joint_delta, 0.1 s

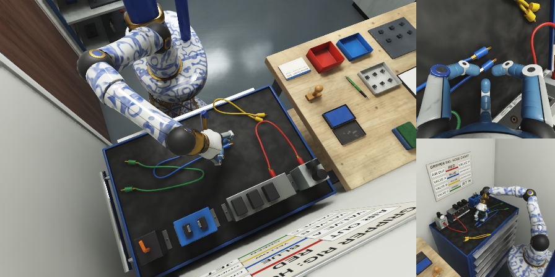R joints 53 59 82 87 -29 73 -12, 547 56 34, -5 51 -86, 81 53 26, 23, tips 0 -20 133, 17 10 132, -17 10 133. Torso joints 489. Base. Camera 767 -82 786, -33 13 -94, 40 92 -1

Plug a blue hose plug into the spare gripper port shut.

R493504494498496508491499t500500500i500500500m500500500 B500500500
